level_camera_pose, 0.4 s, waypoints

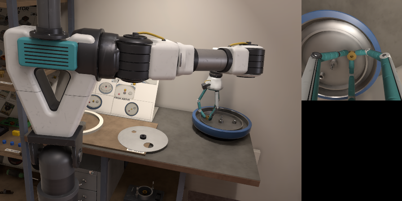R 324 571 1243, 0 100 0, -27 0 96, 22, tips 0 -17 199, 14 9 199, -16 8 199. Base. Camera 633, 3 38 92, 100 -8 0
R581643561500600500473500596022t500500500i500500500m500500500 B500500500

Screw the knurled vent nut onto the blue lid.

R581643561500600500420500560027t500497500i504502500m497502500 B500501500
